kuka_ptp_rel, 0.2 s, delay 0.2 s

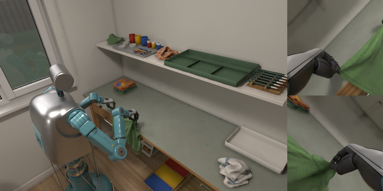R joints 28 36 -27 133 15 -87 39, 487 -201 912, 21 1 -98, 97 7 21, 0, tips 16 45 122, 21 57 125, 3 53 123. L joints 30 20 -40 126 0 -91 40, 483 108 878, 18 -1 -98, -98 8 -18, 0, tips 13 -50 121, 22 -50 123, 5 -56 125. Torso joints 274. Base. Camera -210 -1199 1875, 54 66 -52, 74 -67 -9

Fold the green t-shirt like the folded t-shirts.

SET_base({forward -12.2, left 0.0, turn_left 0.00})
